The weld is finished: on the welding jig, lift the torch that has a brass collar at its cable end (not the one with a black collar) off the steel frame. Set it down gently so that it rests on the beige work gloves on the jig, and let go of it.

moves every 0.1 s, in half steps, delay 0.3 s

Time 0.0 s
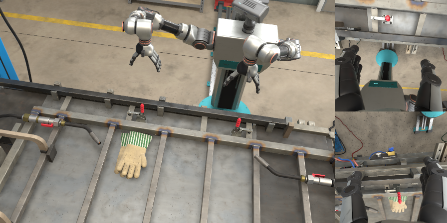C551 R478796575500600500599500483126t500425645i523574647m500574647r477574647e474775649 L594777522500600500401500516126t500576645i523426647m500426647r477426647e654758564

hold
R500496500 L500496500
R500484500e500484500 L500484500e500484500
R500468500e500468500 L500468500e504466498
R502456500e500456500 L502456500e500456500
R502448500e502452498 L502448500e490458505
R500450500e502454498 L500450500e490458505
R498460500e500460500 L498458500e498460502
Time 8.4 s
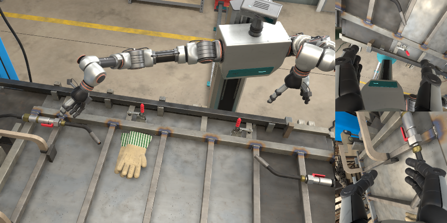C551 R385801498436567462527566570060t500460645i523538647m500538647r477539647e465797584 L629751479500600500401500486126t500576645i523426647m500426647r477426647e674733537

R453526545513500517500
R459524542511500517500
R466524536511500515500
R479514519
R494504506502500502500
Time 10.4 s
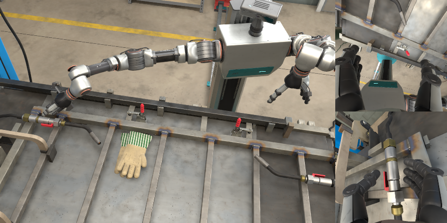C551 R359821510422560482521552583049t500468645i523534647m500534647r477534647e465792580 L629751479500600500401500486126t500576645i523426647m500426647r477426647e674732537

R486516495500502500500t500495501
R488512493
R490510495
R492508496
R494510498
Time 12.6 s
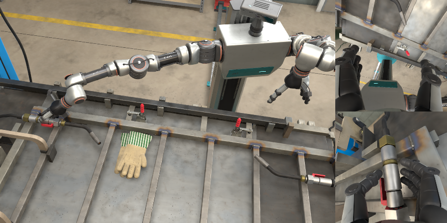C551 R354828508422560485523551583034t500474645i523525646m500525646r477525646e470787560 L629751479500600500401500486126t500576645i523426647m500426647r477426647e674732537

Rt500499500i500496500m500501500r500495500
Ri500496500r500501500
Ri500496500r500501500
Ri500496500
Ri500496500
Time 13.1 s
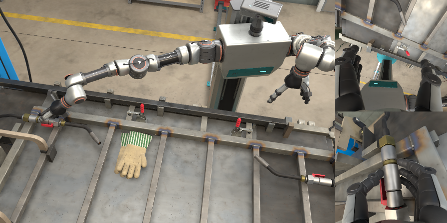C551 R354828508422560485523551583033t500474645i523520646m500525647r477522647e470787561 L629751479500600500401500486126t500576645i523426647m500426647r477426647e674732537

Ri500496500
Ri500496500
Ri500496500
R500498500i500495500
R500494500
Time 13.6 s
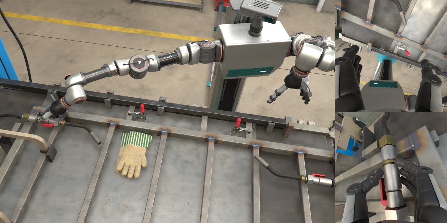C551 R354828508422560485523551583033t500474645i523515646m500525647r477523647e470787561 L629751479500600500401500486126t500576645i523426647m500426647r477426647e674732537

R500492500t500502500i500499500m500499500r500498500
R502490500t500514496i500494497m500492498r500491498
R502484498t500525490i500489494m500486496r500485495
R502480498t500528487i500487494m500484495r500481494
R504478498t500522489m500488496r500480493
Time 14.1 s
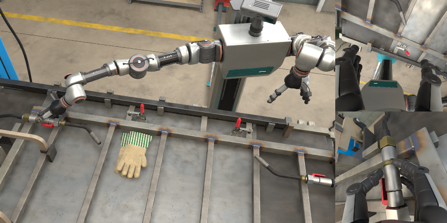C551 R354827508422560485523551583033t500475645i523511647m500525647r477525647e470786561 L629751479500600500401500486126t500576645i523426647m500426647r477426647e674732537

R506476498t500518492i500492498m500490497r500475491
R506478496t500513494i500494499m500492498r500481494
R504480496t500508498i500494499
R506482496t500505499i500497500m500493499r500494499
R506488498t500505499i500497500m500491498r500496500
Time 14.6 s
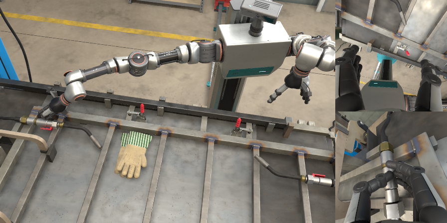C551 R354821508422560485523551583000t500500635i523496640m500512643r477508642e469783563 L629751479500600500401500486126t500576645i523426647m500426647r477426647e674732537

Rt500507497i500498500m500489497r500497500
Rt500489508i500511506m500501502r500506505
R500500500t500491508m500499502r500505505
hold
Rt500498504m500496501r500499502
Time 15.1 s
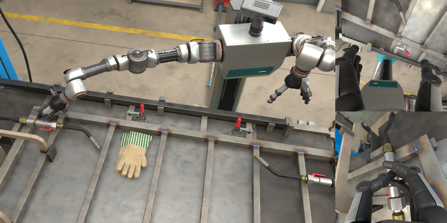C551 R356818507422560485523551583000t500500638i523493641m500512645r477502642e469782565 L629751479500600500401500486126t500576645i523426647m500426647r477426647e674732537

Ri500502501m500495500
Rm500495500
Rt500501499
Rt500513494i500494498m500493497r500493497
Rt500521488i500490495m500489494r500489494
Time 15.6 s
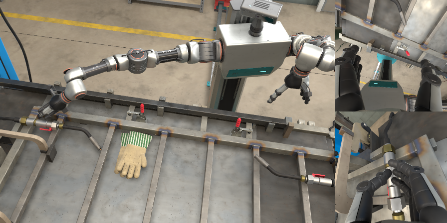C551 R356818507422560485523551583000t500493645i523504646m500508647r477505647e468782565 L629751479500600500401500486126t500576645i523426647m500426647r477426647e674732537

Rt500528482i500486492m500484492r500485492
Rt500520487i500492495m500485493r500492496
Ri500496498
Rt500514491i500501501r500501501
Rm500482493
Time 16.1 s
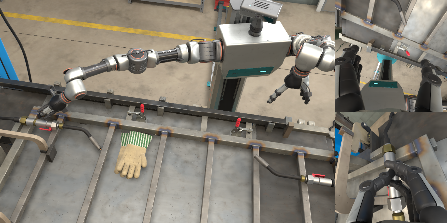C551 R356818507422560485523551583000t500501642i523493641m500512648r477493641e468782565 L629751479500600500401500486126t500576645i523426647m500426647r477426647e674732537

Rt500513492m500483493
Rt500512493i500502501m500484494r500502501
Rt500511493
Rt500511493i500502501r500502501
Ri500501501
Rt500512492
hold
Rt500511493
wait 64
R504492502496496502500
R508480500490494503500m500485494
R510472495484492505500t500505497i500505502m500488496r500505502
R513466491484492507500t500497500i500508503m500491497r500509503
R515462491482492507500t500486503i500517504m500500499r500517504e494546540
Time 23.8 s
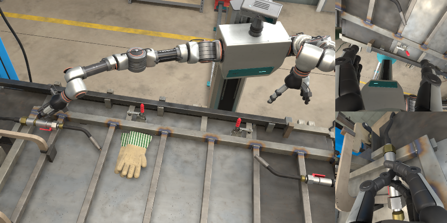C551 R357816507421559481520554582000t500501642i523494642m500512648r477494642e467784572 L629751478500600500401500486126t500576645i523426647m500426647r477426647e674732537

R519460489480490507500t500491502i500510503m500496499r500510503
R521458485479488509500t500489502i500511502m500502499r500511502e498530536
R523456481477488509500t500495501i500504501m500500499r500504501
R525458477477488509500t500491501i500508501m500507500r500508501
R528458474477486509500t500497500i500503500m500502500r500502500
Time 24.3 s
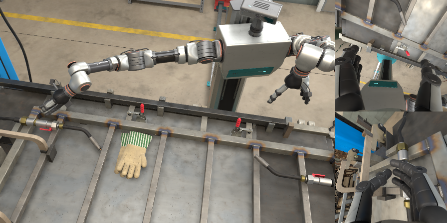C551 R361805503420548463509569572002t500491644i523508646m500510647r477508646e465796583 L629751478500600500401500486126t500576645i523426647m500426647r477426647e674732537

R530458470478486507500t500493500i500507500m500507500r500507500
R532458466476488507500t500489500i500511500m500510500r500511500
R532460466478488507500t500484500i500516500m500516500r500516500
R530462464480488507500t500481500i500518500m500518500r500518500
R528468464480488507500i500514500m500514500r500514500
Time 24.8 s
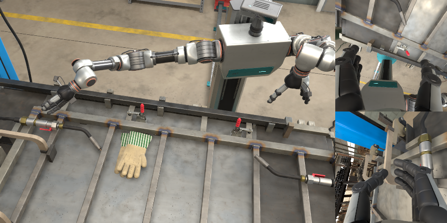C551 R369793495423533446496583555018t500482645i523517647m500517646r477517647e465802587 L629751479500600500401500486126t500576645i523426647m500426647r477426647e674732537

R526472465482490507500
R524476469486492505500
R522482473488492505500
R513490483
Rt500499500
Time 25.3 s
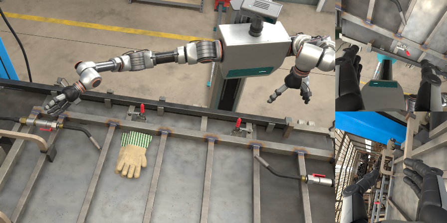C551 R377783486427517434486591540054t500464645i523535647m500535646r477535647e465803587 L629751478500600500401500486126t500576645i523426647m500426647r477426647e674732537

hold
hold
hold
R502498500498498500500
R506494496494498498500
R510490493490496493500
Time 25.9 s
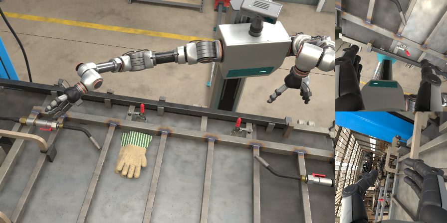C551 R378782483428514432484592537055t500463645i523536647m500535646r477536647e465802587 L629751479500600500401500486126t500576645i523426647m500426647r477426647e674732537

R515484487484492491500
R519476485481490489500
R523468485475488487500
R527460486469486484500
R529454488465486480500
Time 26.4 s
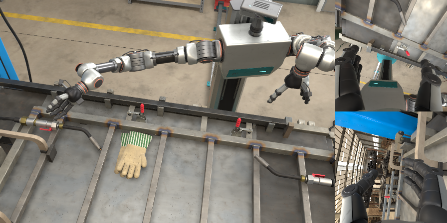C551 R382778481433511427488596525055t500463645i523536647m500535646r477536647e466803587 L629751478500600500401500486126t500576645i523426647m500426647r477426647e674732537

R527448492461484478500
R524440497455484473500e500498504
R518436505452486469500
R513432513450486467500e500498504
R503430520446486465500e500498504
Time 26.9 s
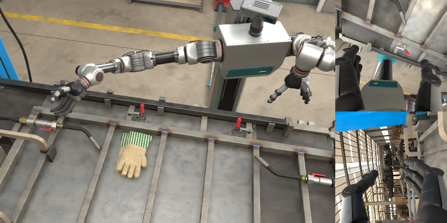C551 R389762478445493417511598485055t500463645i523536647m500535646r477536647e466803587 L629751478500600500401500486126t500576645i523426647m500426647r477426647e674732537

R492432530444488461500
R478438541443490455500e500502502
R467446548443492453500
R455460553443496449500
R445474557443496445500
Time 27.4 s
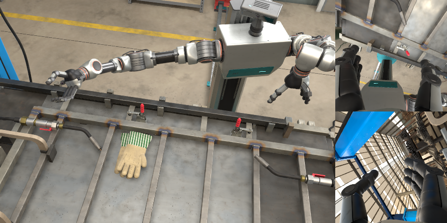C551 R388745485448472419544572446055t500463645i523536647m500535646r477536647e465802588 L629751478500600500401500486126t500576645i523426647m500426647r477426647e674732537

R439490557445498443500
R433508554449500441500e500494508
R431526550453498439500e500500504
R429548542456498433500
R436562534460500434500e500500500
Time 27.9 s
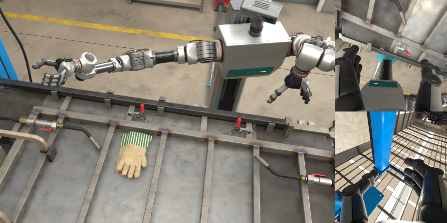C551 R373739501433464435568506427055t500462645i523536647m500535646r477536647e465801588 L629751479500600500401500486126t500576645i523426647m500426647r477426647e674732537

R446570525464500436500
R457580518468498438500
R465584508472498438500e500498500
R476584501475496440500
R486582493479496445500
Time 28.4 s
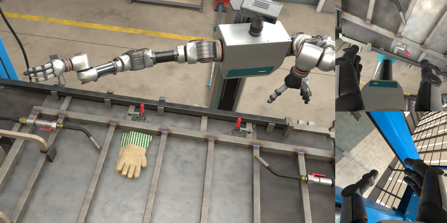C551 R356757510419486443553440439055t500462645i523536647m500535646r477536647e465801589 L629751478500600500401500486126t500576645i523426647m500426647r477426647e674732537

R494578492481496449500
R503570488485494453500
R509562486486494459500
R513554485488494463500
R513546487492494469500
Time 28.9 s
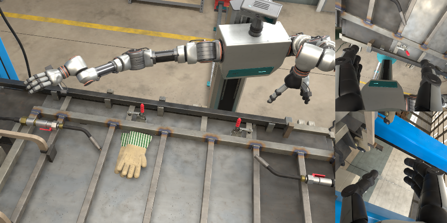C551 R353782508423516439514410459055t500462645i523536647m500535646r477536647e465800589 L629751479500600500401500486126t500576645i523426647m500426647r477426647e674732537

R513536489493494476500
R510526493495496482500
R506516494497498488500
R504508496500498494500
hold
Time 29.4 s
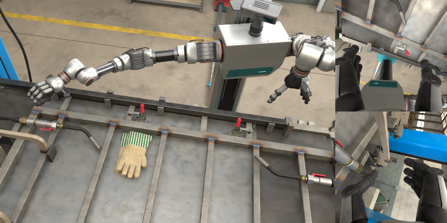C551 R356793505431528434494406467055t500462645i523536647m500535646r477536647e465800590 L629751479500600500401500486126t500576645i523426647m500426647r477426647e674732537

hold
hold
R502516506504500496500t500501500
R505532510508500494500e502514504
R507540510510502493500
R508544508511502491500i500499500
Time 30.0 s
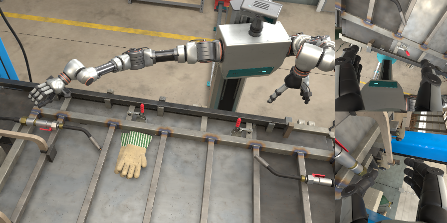C551 R357794504432530433492406466055t500462645i523536647m500535646r477536647e465800590 L629751479500600500401500486126t500576645i523426647m500426647r477426647e674732537

R508546508513500491500m500499500r500499500
R508544506515500491500
R506544504515500491500
R504544502515500489500t500501500
R500540500515500489500r500499500
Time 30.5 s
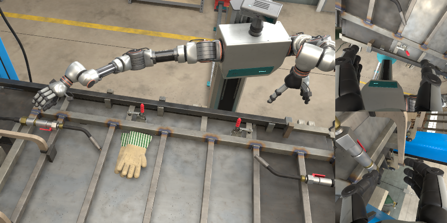C551 R359806507434542438484411457055t500463645i523535647m500535646r477536647e465802591 L629751478500600500401500486126t500576645i523426647m500426647r477426647e674732537

R498538496515502491500
R498536492515502491500
R496532492513500491500
R496528492513500491500i500499500
R497526490510500493500
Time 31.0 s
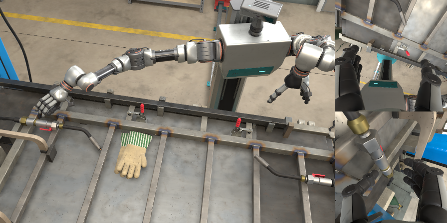C551 R359818507438556445476420446054t500464645i523535647m500535646r477535647e465798587 L629751479500600500401500486126t500576645i523426647m500426647r477426647e674732537

R497522490506500496500
R497518490
R496516492
R496512492
R498512492
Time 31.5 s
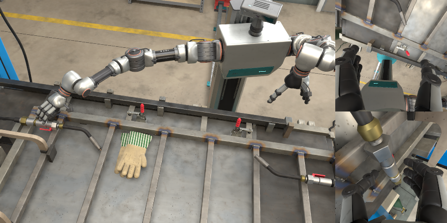C551 R358826504441564450471426439053t500464645i523534647m500535646r477535647e465792579 L629751478500600500401500486126t500576645i523426647m500426647r477426647e674732537

R498510492
R498508492
R498506494
R498504496
R498504498
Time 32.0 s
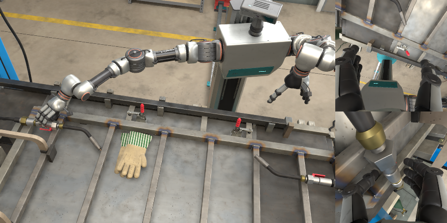C551 R358829502441564450471426439053t500464645i523534647m500535646r477535647e466789574 L629751478500600500401500486126t500576645i523426647m500426647r477426647e674732537

hold
hold
hold
R500498498t500502500i500498500m500499500r500499500
Rt500507499i500496499m500497500r500496500
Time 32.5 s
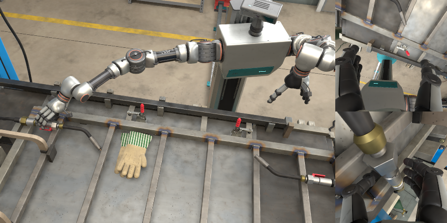C551 R357830501441564450471426439053t500464645i523534647m500535646r477535647e466788572 L629751479500600500401500486126t500576645i523426647m500426647r477426647e674732537

R500498498t500505500i500495500m500495500r500495500
Rt500505500i500495500m500495500r500495500
Rt500505500i500495500m500495500r500495500
Rt500505500i500495500m500495500r500495500
Rt500505500i500495500m500495500r500495500
Rt500505500i500495500m500495500r500495500
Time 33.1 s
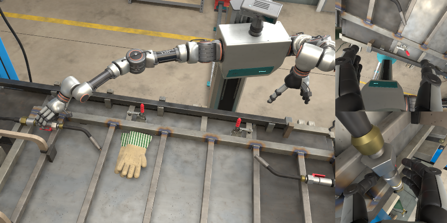C551 R357829501442564450471426439043t500470645i523529647m500530647r477529647e467788572 L629751479500600500401500486126t500576645i523426647m500426647r477426647e674732537

Rt500499500i500495500m500495500r500495500
Rt500499500i500495500m500495500r500499500
Ri500495500m500495500
Ri500495500m500495500
Ri500495500m500501500
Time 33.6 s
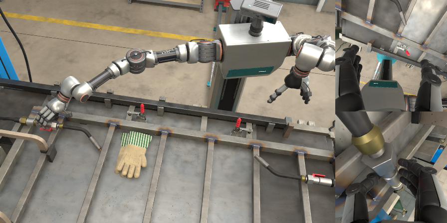C551 R357829501441564450472426439034t500471645i523522647m500523647r477525647e467788572 L629751479500600500401500486126t500576645i523426647m500426647r477426647e674732537

Ri500495500m500501500
Ri500495500
Ri500495500
Ri500495500
Ri500497500
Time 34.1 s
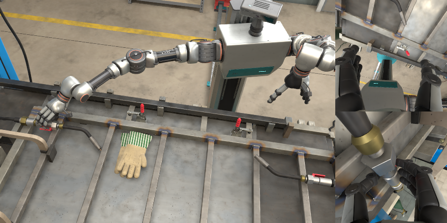C551 R357829501441564450472426439035t500471645i523515647m500523647r477526647e467788572 L629751479500600500401500486126t500576645i523426647m500426647r477426647e674732537

Rt500512497i500494498m500493498r500493498
Rt500520494i500491496m500489497r500489497
Rt500524491i500488494m500487496r500487496
R500498500r500487496
R500496502t500525490i500487494m500486495r500486496
R502494502t500527488i500486494m500485495r500484495
R502490504t500529487i500486493m500484494
R502486502
R504484502m500485495
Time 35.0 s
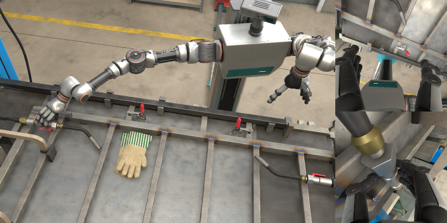C551 R357829501442564450472426439030t500474645i523511646m500521646r477524646e466788573 L629751478500600500401500486126t500576645i523426647m500426647r477426647e674732537

R504484502
R504482502
R504484502
hold
R502492500500500500500
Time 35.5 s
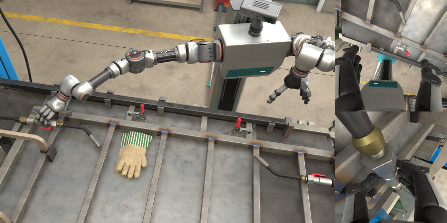C551 R357827502442564450471426439029t500474645i523511646m500521646r477522646e466789575 L629751478500600500401500486126t500576645i523426647m500426647r477426647e674732537

hold
hold
hold
R504488502
R504480502
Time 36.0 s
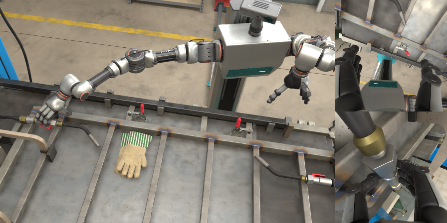C551 R357826502442564450471426439029t500474645i523510646m500521646r477522646e466789574 L629751478500600500401500486126t500576645i523426647m500426647r477426647e674732537

R506474500
R508470500
R512466501i500487494r500488496
R512466501
R514472501
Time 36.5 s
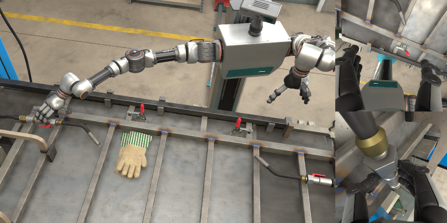C551 R358822502442564450471426439029t500474645i523510646m500521646r477520646e466789575 L629751478500600500401500486126t500576645i523426647m500426647r477426647e674732537

R516474501
R522476499m500484494r500491497
R530478498500502500500
R538478496
R544478495498504502500
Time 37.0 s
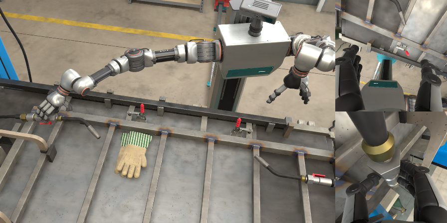C551 R361818503442565451470427439029t500474644i523511646m500521646r477519645e465791579 L628751478500600500401500486126t500576645i523426647m500426647r477426647e674732537

R549482493498504502500
R553482491500504502500
R552484493500506500500
R553484491498508500500r500493498
R553486491498508500500
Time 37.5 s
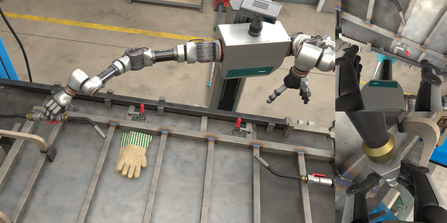C551 R370816501439564453468427440029t500474644i523511646m500521646r477519645e465797588 L629751478500600500401500486126t500576645i523426647m500426647r477426647e674732537

R555488489500508500500
R555488489500510500500
R557486485498512500500
R557486485500514500500
R557488485500516500500
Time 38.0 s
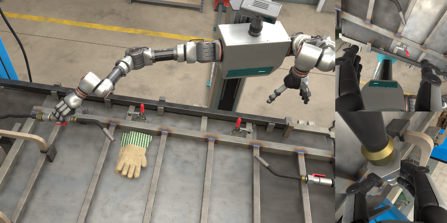C551 R383815498435564459463426444029t500474644i523510646m500521646r477519645e465800592 L629751478500600500401500486126t500576645i523426647m500426647r477426647e674732537

R557490483500518500500
R559490483500518500500
R561490484500518500500
R559488483498518498500
R555490485498518498500
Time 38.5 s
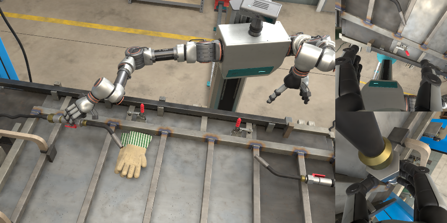C551 R397815494429564469455426450029t500474644i523510645m500521647r477518645e465798591 L629751478500600500401500486126t500576645i523426647m500426647r477426647e674732537

R553492487500518500500t500529487i500489496m500483493r500495499
R547492487500516500500
R539490488500514498500
R533492492500510498500
R526492496500508498500
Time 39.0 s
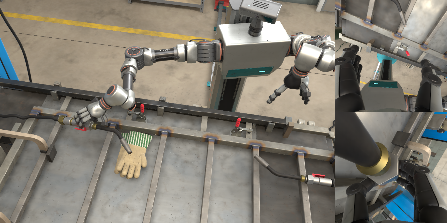C551 R409815490425563480449426457029t500474644i523510645m500521647r477518645e465795585 L629751478500600500401500486126t500576645i523426647m500426647r477426647e674732537

R518492499
hold
hold
Rm500481492r500494498
hold
